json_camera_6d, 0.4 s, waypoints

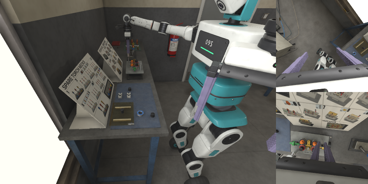R -87 -366 1118, -1 81 59, -5 -59 81, 17. L 204 77 270, -1 81 59, -84 -33 44, 128. Base. Camera 542, 1 -81 -59
{"right": {"position": [-0.087, -0.366, 1.118], "rotation": [-0.999, 0.023, -0.046, -0.051, -0.586, 0.809], "gripper": 0.017}, "left": {"position": [0.204, 0.077, 0.270], "rotation": [-0.549, 0.486, -0.680, -0.835, -0.328, 0.441], "gripper": 0.128}, "base": [0.000, 0.000, 0.000]}

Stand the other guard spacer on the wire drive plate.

{"right": {"position": [-0.087, -0.362, 1.120], "rotation": [-0.999, 0.022, -0.046, -0.050, -0.586, 0.809], "gripper": 0.012}, "left": {"position": [0.204, 0.077, 0.270], "rotation": [-0.551, 0.485, -0.679, -0.835, -0.328, 0.442], "gripper": 0.128}, "base": [0.000, 0.000, 0.000]}
